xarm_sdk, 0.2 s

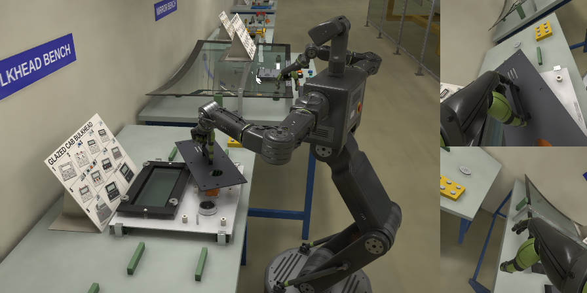R 379 -396 198, 0 0 -100, 98 18 0, 81, tips 15 -1 125, 24 94 126, 7 95 125, -10 40 66, -21 39 59. L 367 381 163, 0 0 -100, -77 64 0, 62, tips 15 5 124, 16 -99 126, 6 -45 63, -10 -43 56, -22 -42 51. Base. Camera -417 1529 846, 48 -76 -43, -85 -53 -1
right.set_servo_cartesian([378.5, -396.3, 198.2, 179.8, 0.0, 100.4])
right.set_gripper_position(715)
right.move_thumb(15.2, -1.2, 124.6)
right.move_index(23.7, 94.4, 126.0)
right.move_middle(6.6, 94.6, 125.5)
right.move_ring(-10.2, 39.9, 66.3)
right.move_little(-21.2, 39.5, 59.2)
left.set_servo_cartesian([367.4, 381.2, 162.9, -179.9, -0.1, -129.8])
left.set_gripper_position(546)
left.move_thumb(14.7, 4.7, 124.5)
left.move_index(15.7, -98.7, 125.9)
left.move_middle(6.4, -45.1, 62.8)
left.move_ring(-10.4, -42.6, 56.0)
left.move_little(-22.0, -41.9, 51.2)
base.move(0.0, 0.0, 0.0)

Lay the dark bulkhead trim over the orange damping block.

right.set_servo_cartesian([378.5, -396.4, 198.2, 179.8, -0.1, 100.4])
right.set_gripper_position(714)
right.move_thumb(15.4, -1.8, 124.6)
right.move_middle(6.6, 94.4, 125.5)
right.move_ring(-10.3, 39.9, 66.2)
right.move_little(-20.9, 39.5, 59.2)
left.set_servo_cartesian([340.6, 408.7, 163.1, -179.9, -0.1, -139.3])
left.set_gripper_position(413)
left.move_thumb(16.7, -30.5, 125.1)
left.move_index(16.7, -65.9, 127.5)
left.move_middle(6.4, -45.2, 62.8)
left.move_ring(-10.6, -42.8, 55.7)
left.move_little(-21.6, -41.8, 51.2)
